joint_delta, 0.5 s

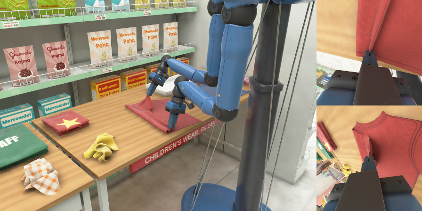R joints 36 -5 111 35 -93 22, 444 -320 890, 46 36 -81, -64 -50 -59, 2. L joints -58 -3 103 -18 -103 3, 306 -24 828, 23 21 -95, -75 -58 -31, 3. Torso joints 721. Base. Camera 295 1164 1454, 6 -92 -40, -100 -6 -1

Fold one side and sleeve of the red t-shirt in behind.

R480508512485489529501 L499500500499500500497 B500500500
